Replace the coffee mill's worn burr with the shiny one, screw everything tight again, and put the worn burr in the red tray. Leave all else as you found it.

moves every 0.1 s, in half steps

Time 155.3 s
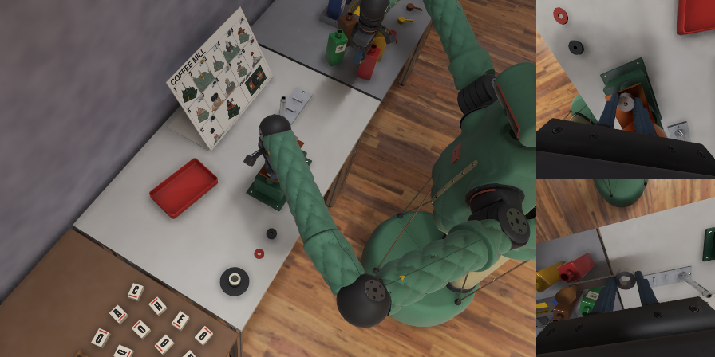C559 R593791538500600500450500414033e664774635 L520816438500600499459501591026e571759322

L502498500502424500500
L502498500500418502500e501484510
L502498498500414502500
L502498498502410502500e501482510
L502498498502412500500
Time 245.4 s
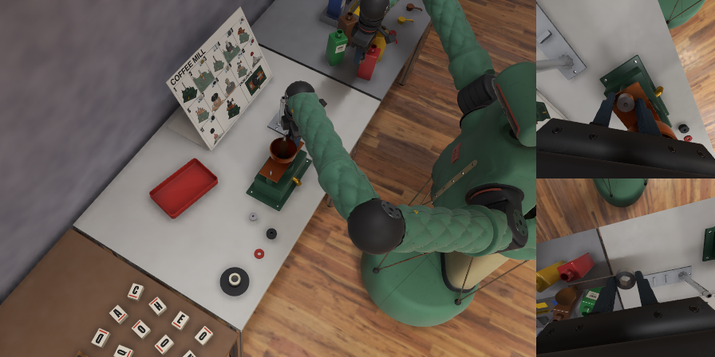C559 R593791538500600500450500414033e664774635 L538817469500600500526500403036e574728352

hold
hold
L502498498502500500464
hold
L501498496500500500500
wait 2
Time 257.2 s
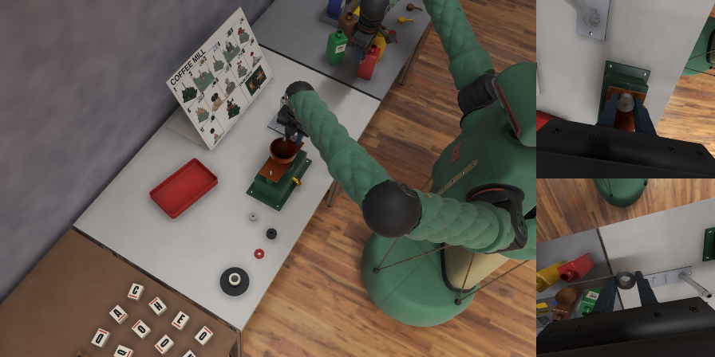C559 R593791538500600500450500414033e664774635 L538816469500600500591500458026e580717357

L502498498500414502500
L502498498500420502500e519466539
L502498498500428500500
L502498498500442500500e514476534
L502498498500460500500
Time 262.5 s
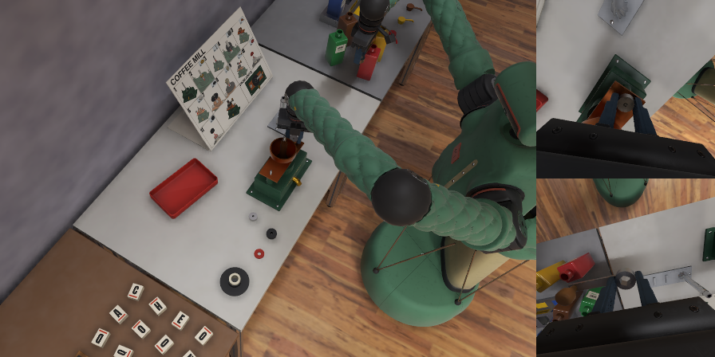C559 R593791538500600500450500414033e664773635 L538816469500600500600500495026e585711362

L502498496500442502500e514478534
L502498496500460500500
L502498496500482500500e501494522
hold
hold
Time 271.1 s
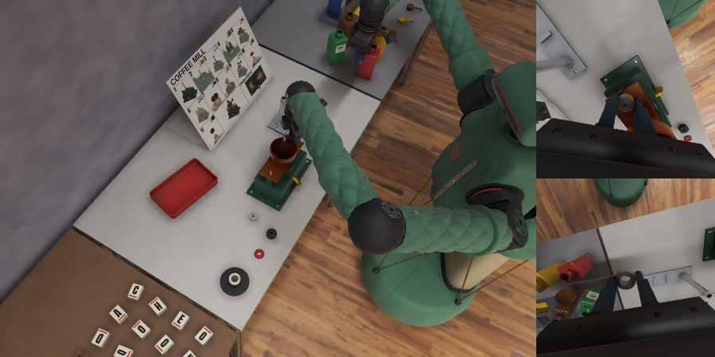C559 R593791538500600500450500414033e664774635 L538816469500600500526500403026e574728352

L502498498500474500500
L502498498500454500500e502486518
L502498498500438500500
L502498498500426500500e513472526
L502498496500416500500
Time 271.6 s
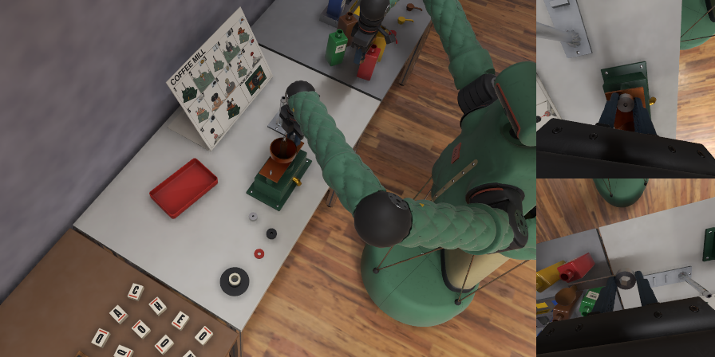C559 R593791538500600500450500414033e664773635 L538816469500600500559500420026e577722355

L502498496500412500500e520464533
L502498496500410500500
L502498496500412500500e519464539
L502498496500418500500
L502498496500430500500
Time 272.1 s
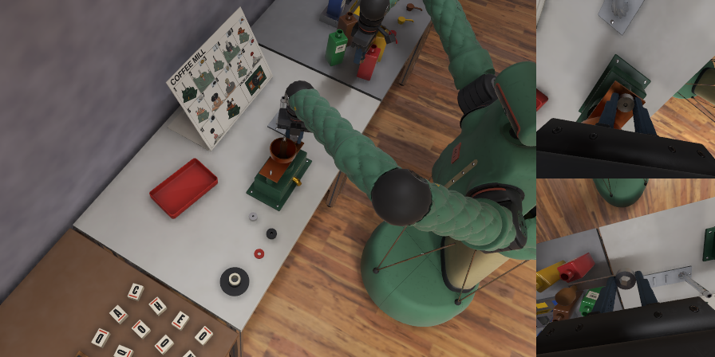C559 R593791538500600500450500414033e664773635 L538816469500600500600500495026e585711362

L502498496500442500500e514476534
L502498496500460500500
L502498496500480502500
hold
hold
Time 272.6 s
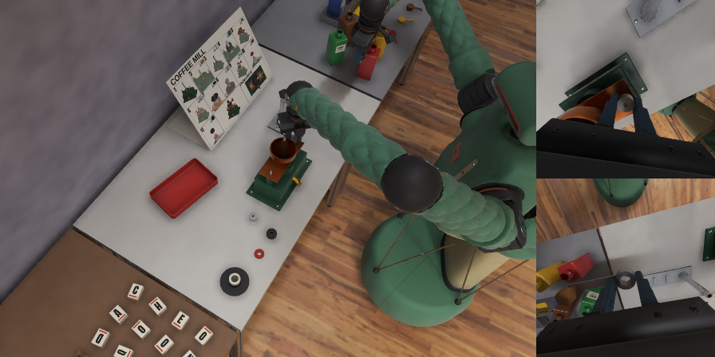C559 R593791538500600500450500414033e664773635 L538816469500600500596500526026e589706365

L502498496500502500500
hold
hold
L502498496500502500514
L502498496500502500510
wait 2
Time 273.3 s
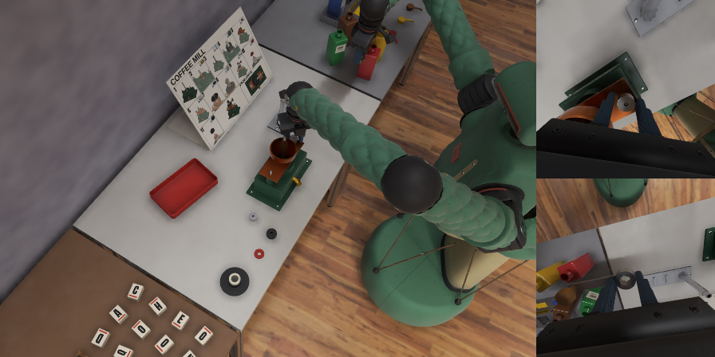C559 R593791538500600500450500414033e664773635 L538816469500600500597500526036e588706365

hold
hold
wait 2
L502496498500508500500
L502496498500526500500
L500498498500546500500e473530492
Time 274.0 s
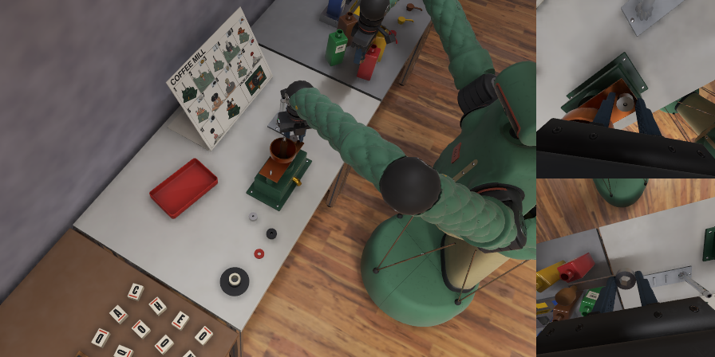C559 R593791538500600500450500414033e664773635 L538816469500600500599500517036e587707364

L500500498500562500500
L502498498500576500500
L502498496500584500500e462550479
L501496496502588500500
L502496498500588500500e464550483
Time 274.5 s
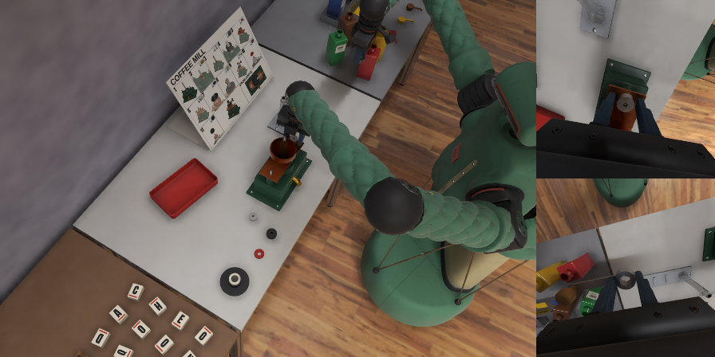C559 R593791538500600500450500414033e664773635 L538816469500600500586500449036e580717357

L502498498500586500500
L502498500500582500500e469544490
L502498498500572500500
L502496498500558500500
L502498496500538500500
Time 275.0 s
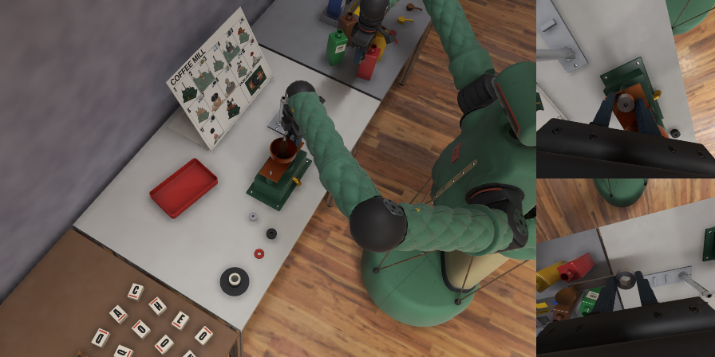C559 R593791538500600500450500414033e664773635 L538816469500600500534500406036e574727352

L502498498500518500500
hold
L502496498500500500500
hold
L501498496500500500464
hold
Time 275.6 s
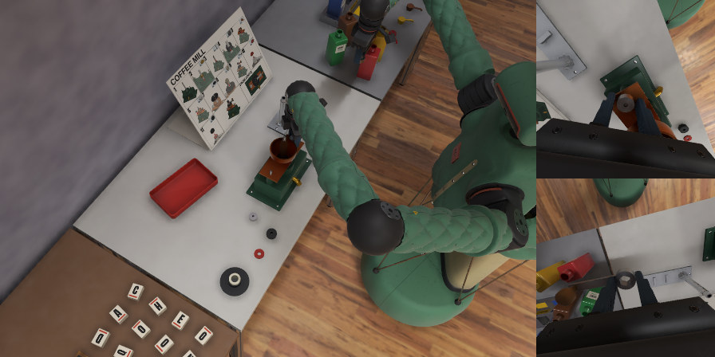C559 R593791538500600500450500414033e664773635 L538816469500600500526500403036e574728351

hold
hold
hold
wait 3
L502496498502492500500e498498512
L502496498502474500500
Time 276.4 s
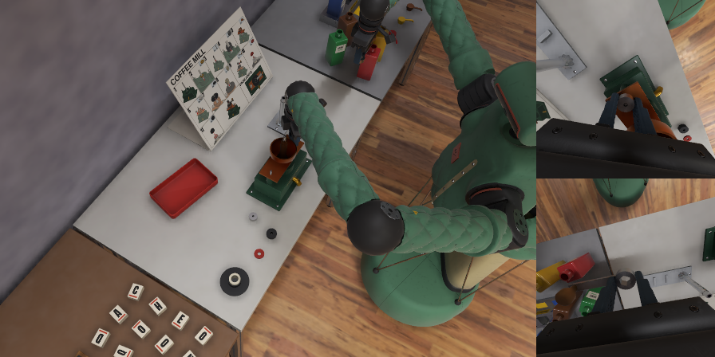C559 R593791538500600500450500414033e664773635 L538816469500600500528500404026e574728352

L502496498500454500500
L502496498500438500500
L502496498502426500500e513472526
L502496498500416502500
L502496498500412502500e518464535
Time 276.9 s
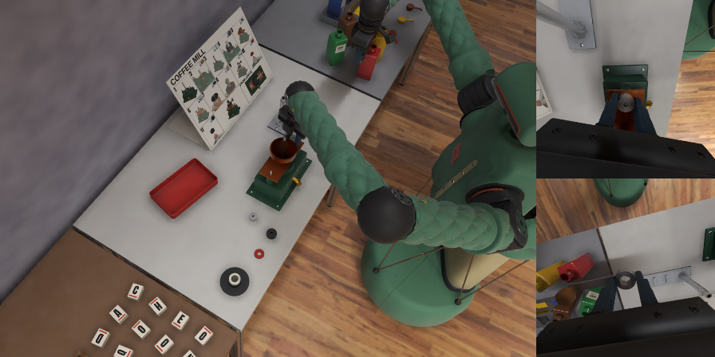C559 R593791538500600500450500414033e664774635 L538816469500600500571500430026e579720356

L502496498500410500500e520462535
L502496498500414500500
L502496498500418502500
L502496498500428500500e517472537
L502496498500442500500
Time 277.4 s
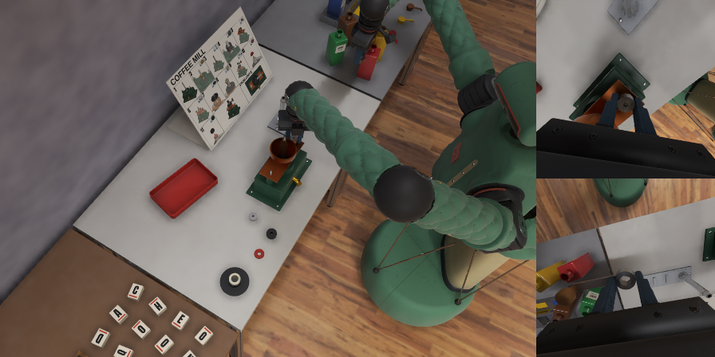C559 R593791538500600500450500414033e664773635 L538816469500600500600500508026e586709363

L502496498500460502500
hold
Le496502516
L502496498500500500500
hold
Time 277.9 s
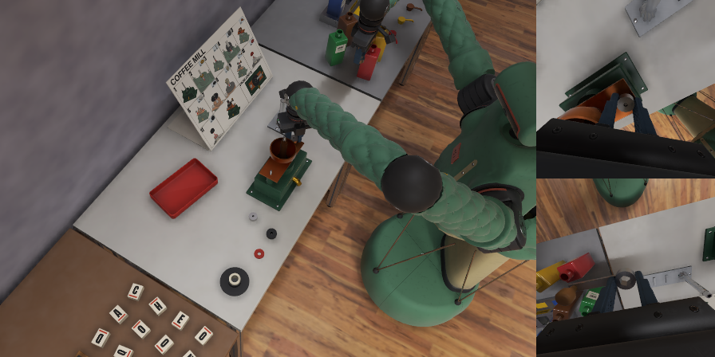C559 R593791538500600500450500414033e664774635 L538816469500600500597500526026e589706366

hold
L502496498500500502515
L502496498500500502510
hold
hold
hold
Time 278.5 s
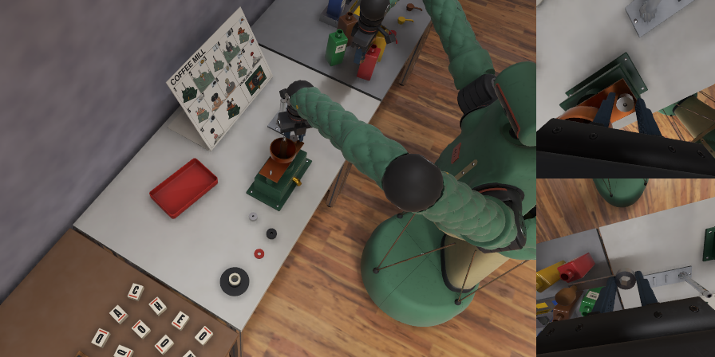C559 R593791538500600500450500414033e664774635 L538816469499600499597501526036e589706366

hold
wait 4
L502498498502508500500
L500498498500526500500
L501498496500546500500
L502498498500562500500e466540484
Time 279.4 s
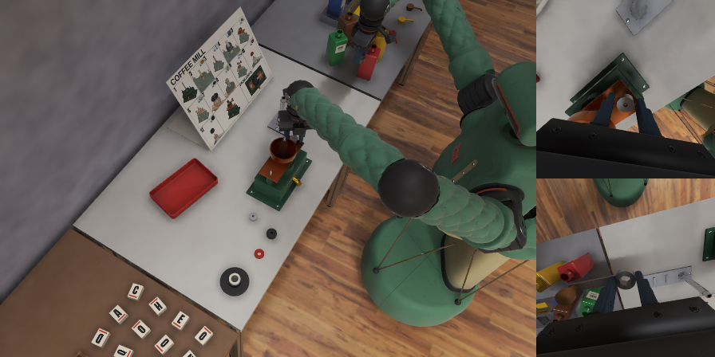C559 R593791538500600500450500414033e664773635 L538816469499600500600501507036e586709363

L502498498500574500500
L502498498500584500500e460548481
L501498496500588500500
L502496496500590500500e462552483
L502498498500586500500
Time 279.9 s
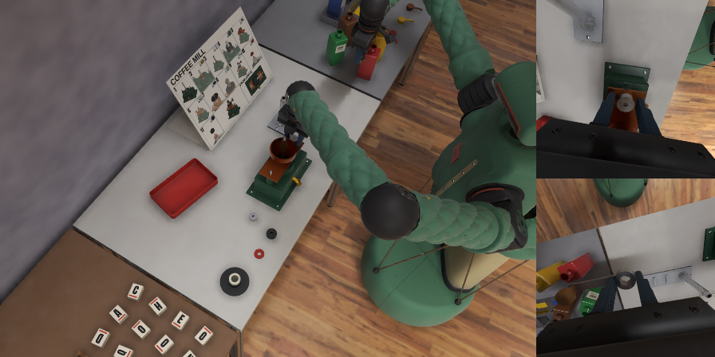C559 R593791538500600500450500414033e664773635 L538816469499600500577501436036e579720355

L502496498500580500500e469546492
L502498498500572500500
L502498498500560500500
L502498498500540500500e483524504
L502498498500518500500
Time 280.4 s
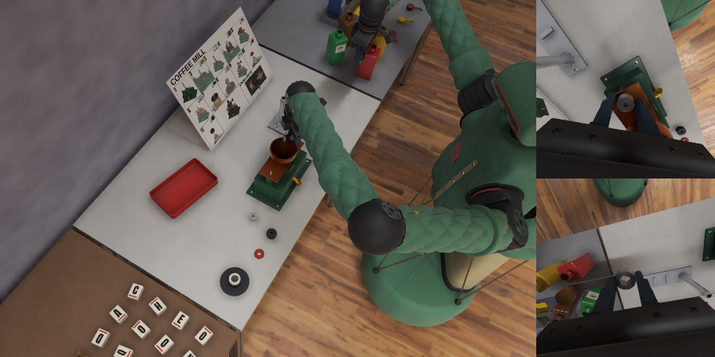C559 R593791538500600500450500414033e664773635 L538816469499600500530501405036e574728352

hold
hold
L500498498500500500500
hold
hold
L502496496500500500464
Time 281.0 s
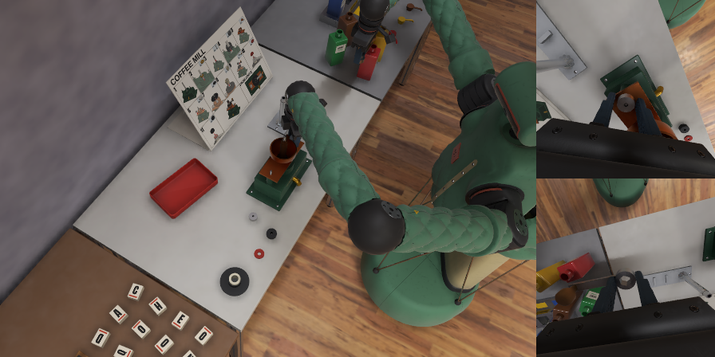C559 R593791538500600500450500414033e664773635 L538816469500600500526500403036e574728352

hold
hold
L502498498
hold
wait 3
L502498498500492500500
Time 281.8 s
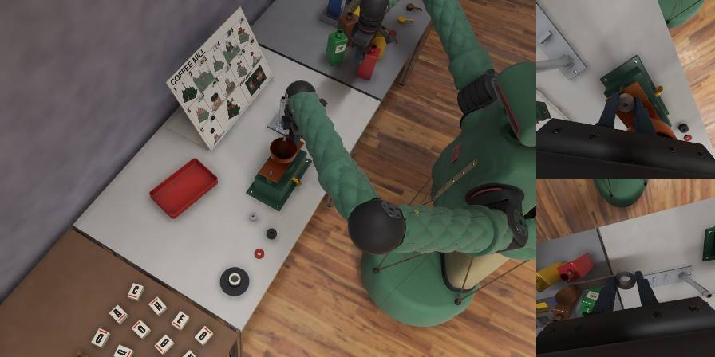C559 R593791538500600500450500414033e664773635 L538816469500600500525500403026e574728352

L502498498500474500500
L502498498502454500500
L502498498502436500500e509478523
L502498498500426500500
L502498498500418500500e514468530
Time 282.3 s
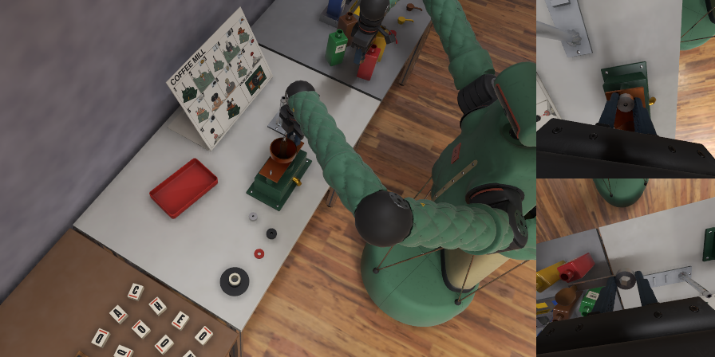C559 R593791538500600500450500414033e664774635 L538816469500600500560500420026e577722355

L502498498502412500500
L502498498500410500500e519462537
L502498498500412500500
L502498498500418502500
L502498498500430500500e517472537
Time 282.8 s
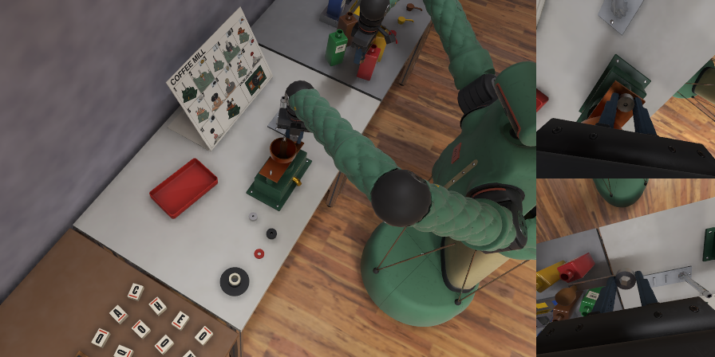C559 R593791538500600500450500414033e664773635 L538816469500600500599500488026e585711361

L502498498500442500500
L502498498500460502500
L502498498500482500500
hold
hold
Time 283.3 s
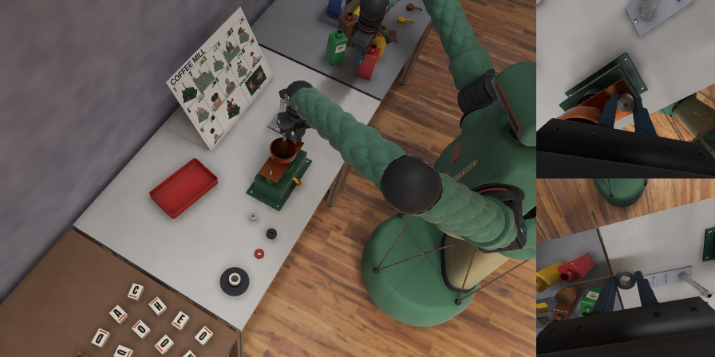C559 R593791538500600500450500414033e664773635 L538816469500600500597500526026e588706365

L502498498500500500514
L502498498500500500510
hold
hold
hold
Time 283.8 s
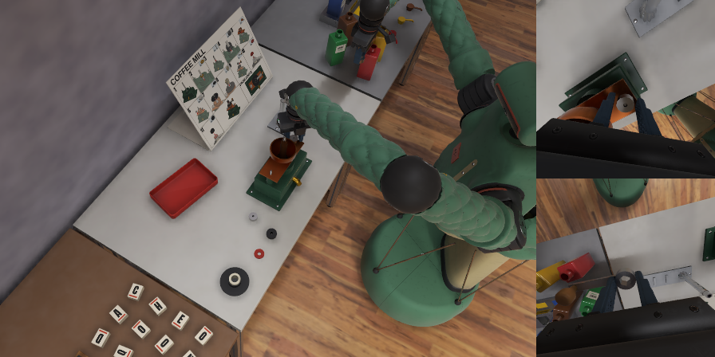C559 R593791538500600500450500414033e664773635 L538816469500600500597500526036e588706365

hold
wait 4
L502496496500508502500
L502496496500526502500e484516500
L500498498500546500500
L500498498500564498500e466540484
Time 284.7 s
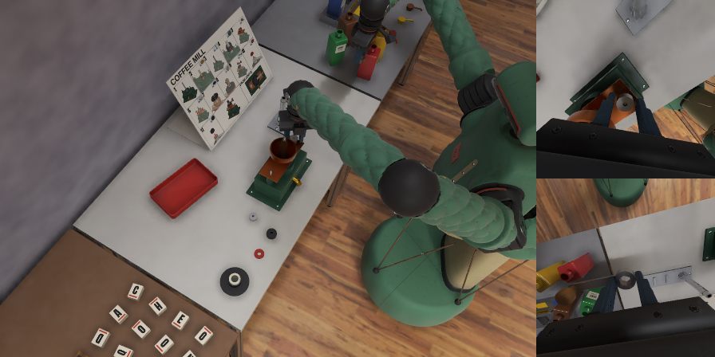C559 R593791538500600500450500414033e664773635 L538816469499600499600501507036e586708363

L501498496500574500500
L502498496500582500500
L502498498500588500500e460554479
L502498498500588500500
L502496498500586500500e466548486
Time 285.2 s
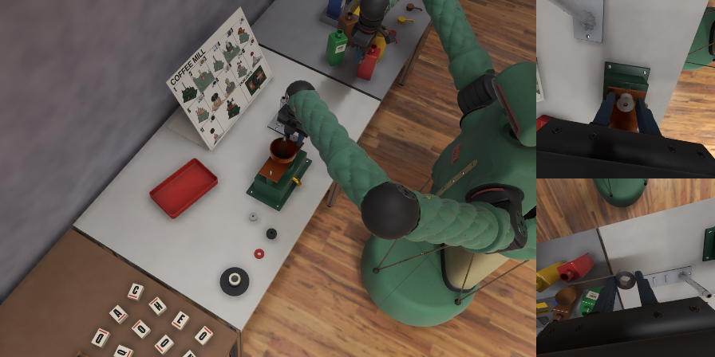C559 R593791538500600500450500414033e664774635 L538816469499600500582500443036e579720356

L502498498500582500500
L502498498500570500500e472540494
L502498498500558498500
L502496498500540500500
L502498498500518500500
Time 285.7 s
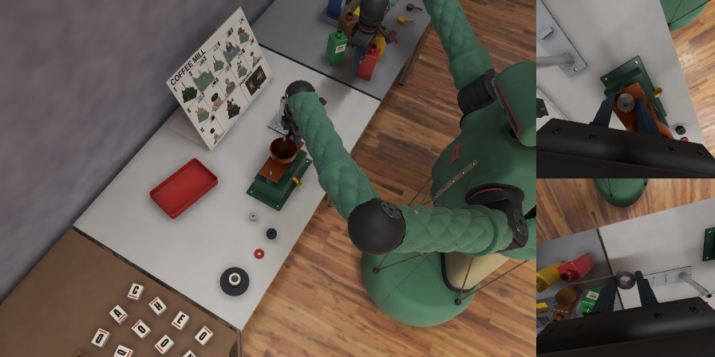C559 R593791538500600500450500414033e664773635 L538816469500600500527500404036e574728352

hold
hold
L500496498502500500464
Le497502510
L502498496500500500500
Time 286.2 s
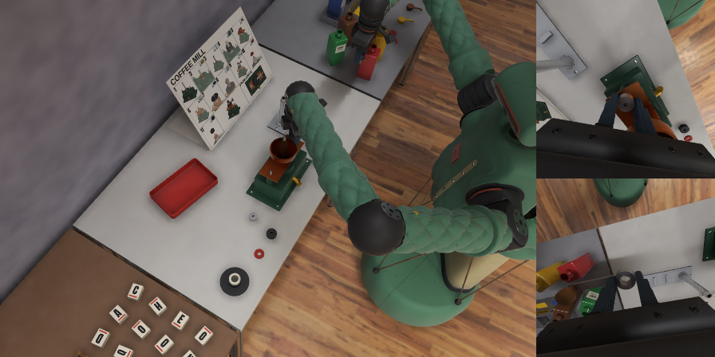C559 R593791538500600500450500414033e664774635 L538816469500600501525501403027e574728351

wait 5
L502496498
L502490498
L502488498500492500500
L502488498500474500500
L502488498500454500500
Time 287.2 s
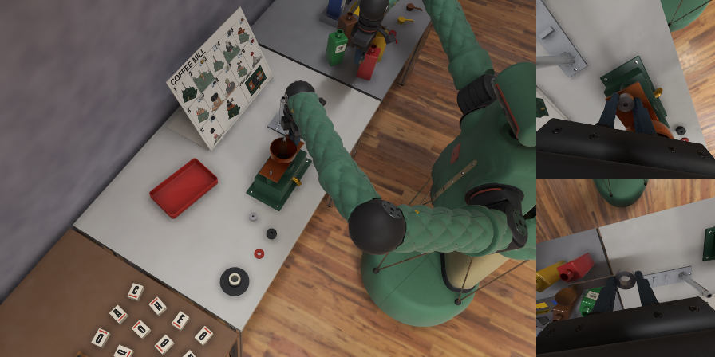C559 R593791538500600500450500414033e664774635 L538816469500600500534500406026e575727352

L502488498500438500500e509474523
L502488498500424500500
L502488498500416500500e518464531
L502488498500412500500
L502488498500412500500e522462535
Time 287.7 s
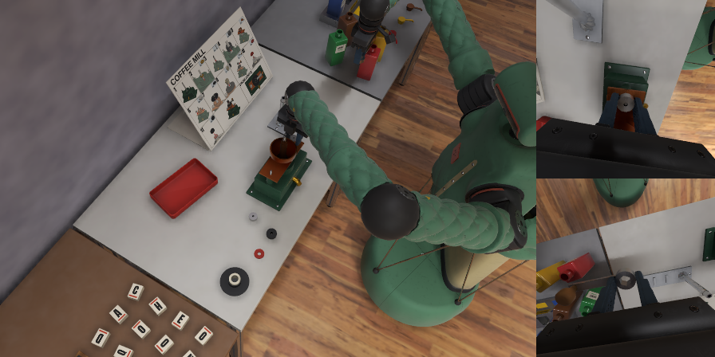C559 R593791538500600500450500414033e664774635 L538816469500600500586500449026e580717357

L502488498500410500500
L502488498500416500500
L502488498500428500500e519470537
L502488498500444500500
L502488498500460500500
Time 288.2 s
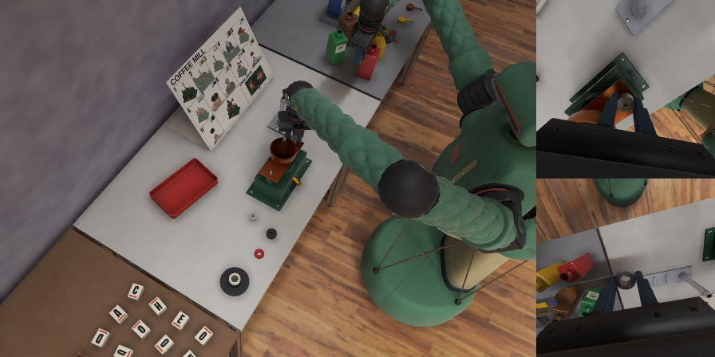C559 R593791538500600500450500414033e664774635 L538816469500600500599500517026e588707364

hold
hold
L502488498500500500500
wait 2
L502488498500500500514
L502488498500500500510
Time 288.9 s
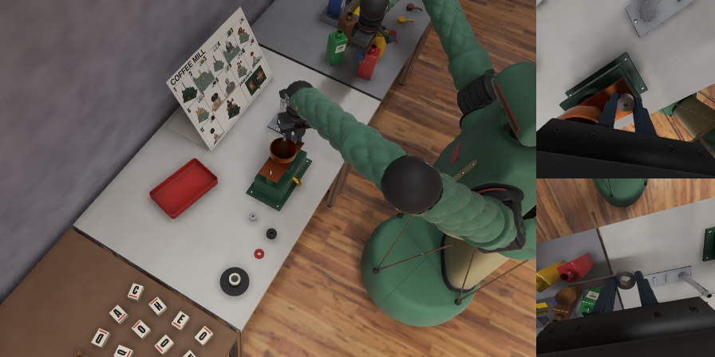C559 R593791538500600500450500414033e664774635 L538816469500600500597500526026e589706365

hold
hold
hold
hold
hold
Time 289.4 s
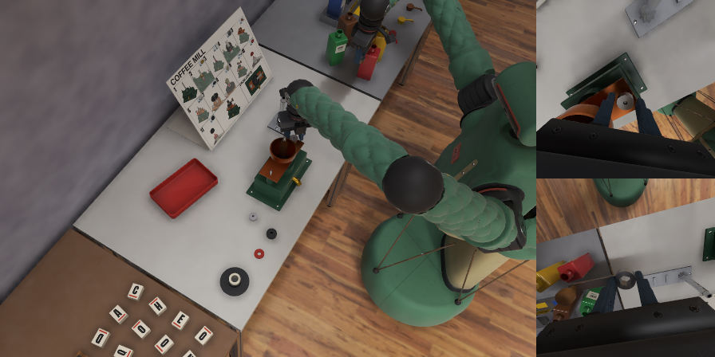C559 R593791538500600500450500414033e664774635 L538815469500600500597500526036e589706365

hold
L502500498
L502504498
L502504498500508500500
L502500498500526500500
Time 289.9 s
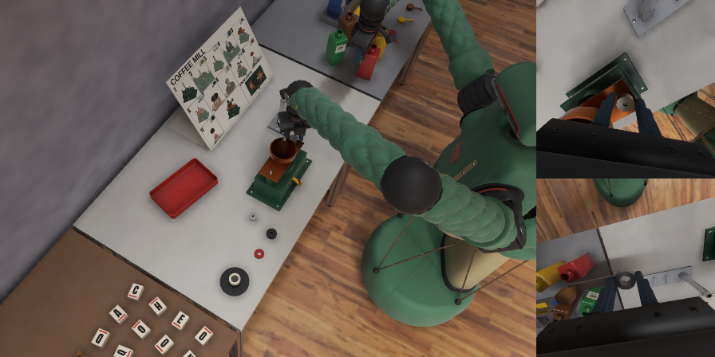C559 R593791538500600500450500414033e664774635 L538816469500600500597500524036e588706365

L501498496500546500500e473528492
L501498496500564500500
L502498498500574500500
L502500496500584500500e462550479
L500498498502588500500
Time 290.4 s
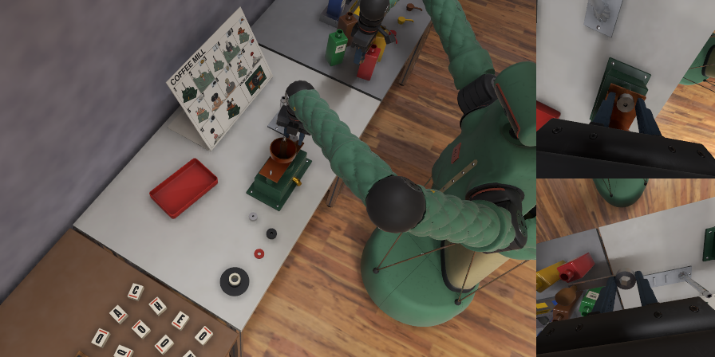C559 R593791538500600500450500414033e664773635 L538816469500600500593500464036e582715359

L502496498500588500500e464550483
L502496498500588500500
L502496498500582500500e469546488
L502498496500570500500
L502498498500558500500
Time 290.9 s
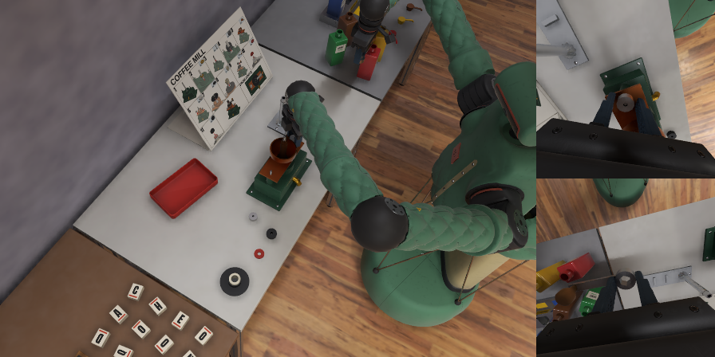C559 R593791538500600500450500414033e664774635 L538816469500600500538500408036e575726352

L502498498500540500500e484524502
hold
L502496498500504500500
hold
hold
L501498496500500500464
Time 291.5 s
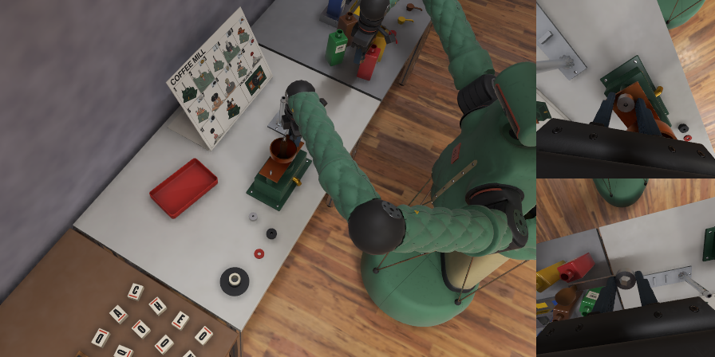C559 R593791538500600500450500414033e664774635 L538816469500600500526500403036e574728352

hold
hold
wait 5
L502494498
L502490498
L502488498500492500500
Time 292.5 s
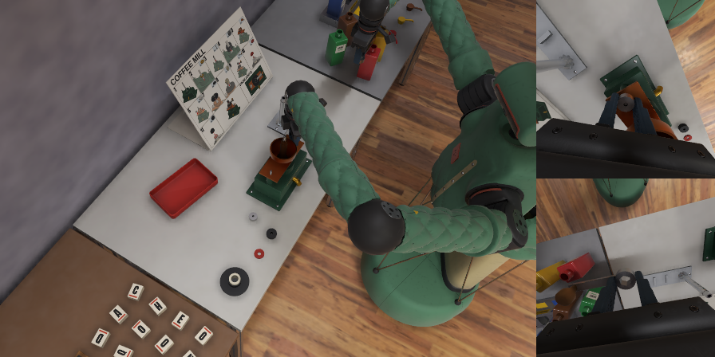C559 R593791538500600500450500414033e664774635 L538816469500600500526500403026e574728352

L502488498502474500500
L502488498502454500500e506482517
L502488498500436500500
L502488498500424500500
L502488498500418500500e517466528
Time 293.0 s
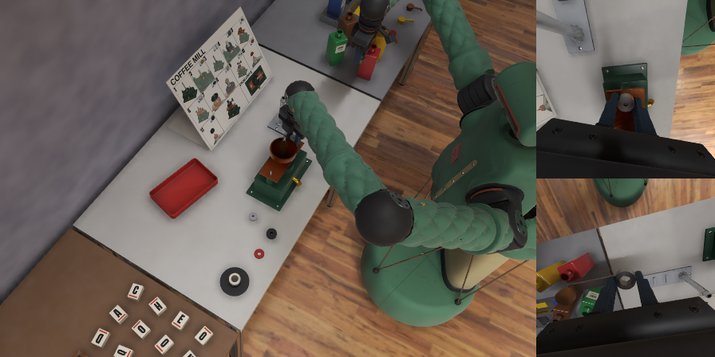C559 R593791538500600500450500414033e664774635 L538816469500600500566500425026e577722354

L502488498500414502500
L502488498500410502500e521460537
L502488498500412500500
L502488498500418500500e523464539
L502488498500428500500
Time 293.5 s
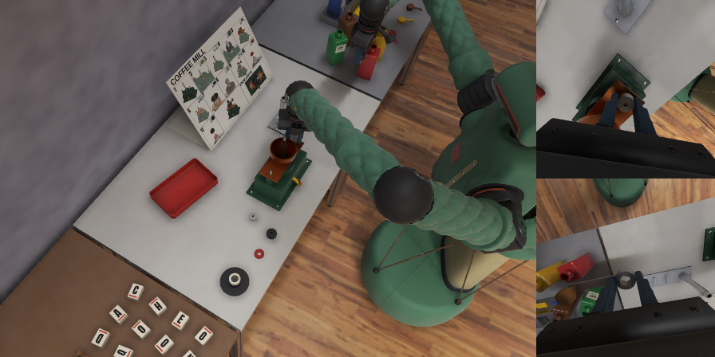C559 R593791538500600500450500414033e664774635 L538816469500600500600500502026e585710362

L502488498500444500500
L502488498500460500500
hold
L502488498500496500500
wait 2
L502488498500500500515
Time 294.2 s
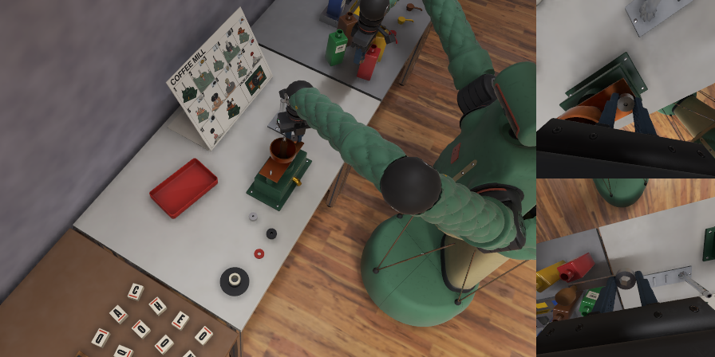C559 R593791538500600500450500414033e664774635 L538816469500600500597500526026e589706365

L502488498500500500510
L502490498
L501500496500500500500
hold
hold
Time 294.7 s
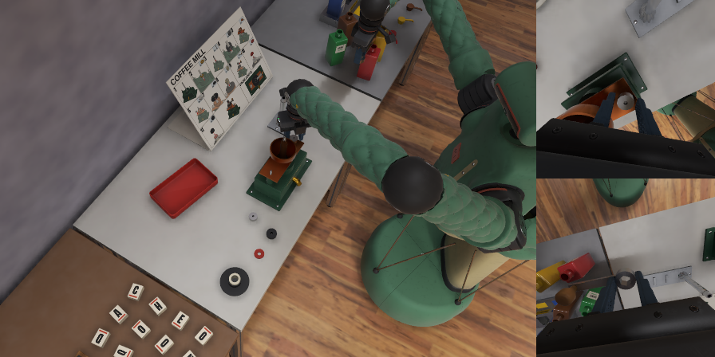C559 R593791538500600500450500414033e664774635 L538815469500600500597500526036e589706365

L502500498
L504504499e490504515
L502506498500508500500
L502502498500526500500
L500498498500546500500
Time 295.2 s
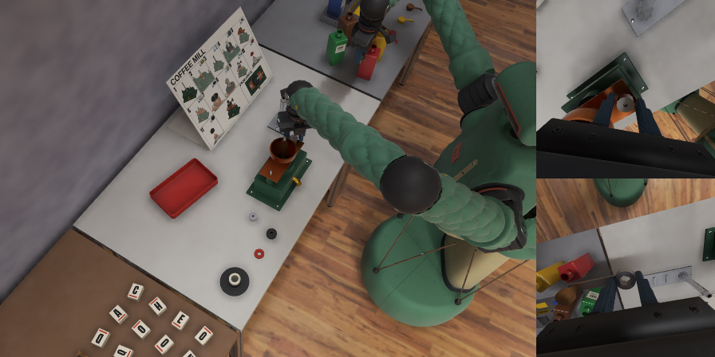C559 R593791538500600500450500414033e664773635 L538816469500600500598500517036e587707365

L501498496500562500500e468538484
L502496496502574500500
L504496497500582500500e462550479
L502496498500590500500e462552481
L502498498500590500500
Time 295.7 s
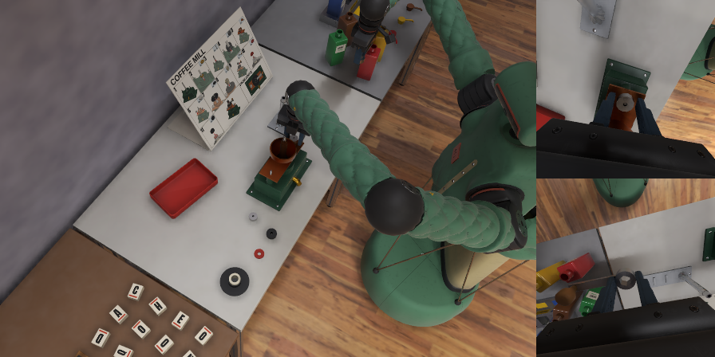C559 R593791538500600500450500414033e664773635 L538816469500600500586500449036e580717357

L502498498500586500500e466550486
L500498498500582500500
L502498498500572500500e472540494
L502498498500558500500
L502496498500540500500
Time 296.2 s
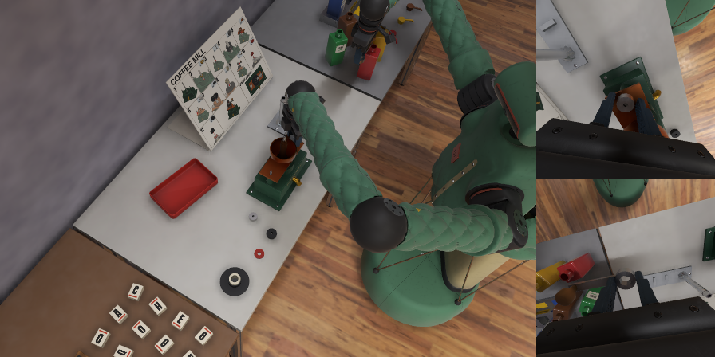C559 R593791538500600500450500414033e664773635 L538816469500600500534500406036e575727352

hold
L502498496500504500500
hold
hold
L500496498500500500464
hold
